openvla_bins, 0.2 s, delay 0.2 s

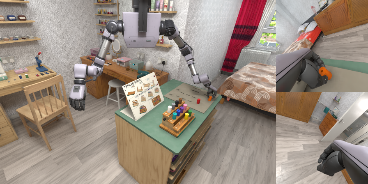R -327 93 843, -1 87 50, -1 50 -87, 3, tips 15 37 125, 21 56 125, 5 55 125, -12 57 122, -30 57 109. L 710 49 1389, -2 87 50, -100 1 -5, 21, tips 15 -29 124, 22 -66 125, 5 -64 124, -11 -40 63, -27 -37 56. Base. Camera 1510, 2 -87 -49

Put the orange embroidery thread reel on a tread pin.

128 128 128 128 128 128 11 128 128 128 128 128 128 128 128 128 128 128 128 128 128 128 128 113 120 128 128 128 16 128 132 129 129 126 128 128 126 129 128 128 127 128 127 127 128 128 128
